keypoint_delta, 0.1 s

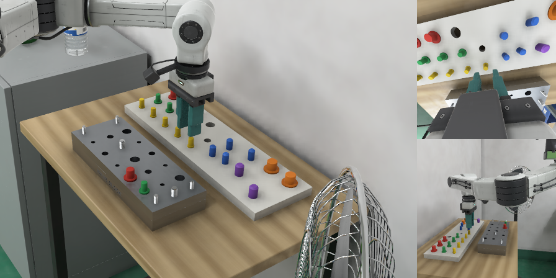R -5 685 1129, -1 100 0, 59 0 -80, 29. Base. Camera 1560, 3 54 84, 100 -5 0

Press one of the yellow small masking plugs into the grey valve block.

R503524506501501501501501501 B500500500
